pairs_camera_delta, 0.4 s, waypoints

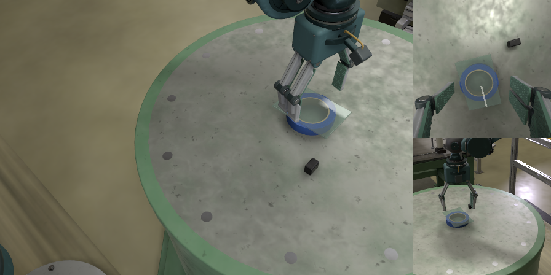R 236 -92 823, 9 60 79, -86 45 -24, 125. Camera 707, -10 -60 -79

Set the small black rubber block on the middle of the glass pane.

position x=-6 y=+29 z=-23 rotation rx=+2.2 ry=+12.4 rz=+16.1 grip=-15
